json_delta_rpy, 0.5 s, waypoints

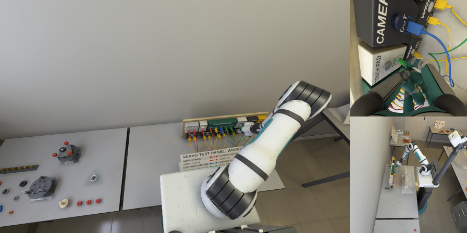R 481 -402 976, 51 -1 -86, -68 60 -41, 20, tips 0 33 87, 9 -3 146, -9 -8 125, -5 7 146, 19 3 102. Base. Camera 14 173 1875, 59 -9 -80, -14 -99 0

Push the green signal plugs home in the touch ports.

{"arm": {"position": {"x": 10.5, "y": -0.8, "z": 2.4}, "rotation": {"roll": 0.0, "pitch": -0.1, "yaw": 0.1}, "grip": 0.14, "thumb": {"thumb_x": 0.0, "thumb_y": -4.5, "thumb_z": 12.7}, "index": {"index_x": -15.9, "index_y": 5.3, "index_z": -10.7}, "middle": {"middle_x": -4.1, "middle_y": -10.0, "middle_z": -15.2}, "ring": {"ring_x": 10.0, "ring_y": -12.8, "ring_z": -9.9}, "little": {"little_x": 1.4, "little_y": 2.7, "little_z": -9.2}}, "base": {"forward": -0.2, "left": -0.3, "turn_left": 0.0}}
